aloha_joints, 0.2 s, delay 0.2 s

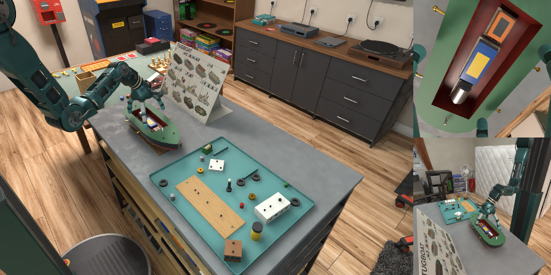R joints -22 9 98 -17 -69 -154, 482 130 945, 3 1 -100, -100 5 -3, 148, tips 0 -85 152, 73 42 152, -73 42 152. Torso joints 827. Base. Camera 36 -767 1586, 52 58 -63, 74 -67 0
[-0.386, 0.159, 1.708, -0.300, -1.198, -2.687, 1.00, 0.000, -0.085, 0.152, 0.073, 0.042, 0.152, -0.073, 0.042, 0.152, 0.827, 0.000, 0.000, 0.000]

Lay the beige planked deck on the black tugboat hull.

[-0.318, 0.150, 1.879, -0.310, -1.362, -2.702, 0.84, 0.000, -0.069, 0.152, 0.060, 0.034, 0.153, -0.060, 0.034, 0.153, 0.827, 0.000, 0.000, 0.000]
